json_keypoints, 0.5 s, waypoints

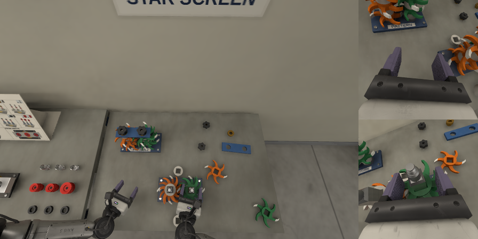R 209 -55 157, 87 -20 -44, -22 -97 0, 67. L 220 240 126, 82 -34 -45, -38 -92 0, 67. Base. Head 0 66. Camera 219 0 919, 41 0 -91, 0 -100 0
{"right": {"points": [104.2, -30.7, 209.9, 218.8, -12.4, 156.8, 199.4, -97.0, 156.9]}, "left": {"points": [121.4, 281.3, 180.1, 203.7, 200.3, 125.8, 236.9, 280.5, 125.8]}, "base": [0.0, 0.0, 0.000], "head": [0.002, 1.152]}

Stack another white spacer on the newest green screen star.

{"right": {"points": [49.6, -35.1, 233.7, 162.6, -12.8, 178.6, 146.1, -98.2, 179.0]}, "left": {"points": [87.5, 243.9, 173.0, 172.3, 167.4, 116.0, 201.4, 249.2, 115.7]}, "head": [0.003, 1.152]}
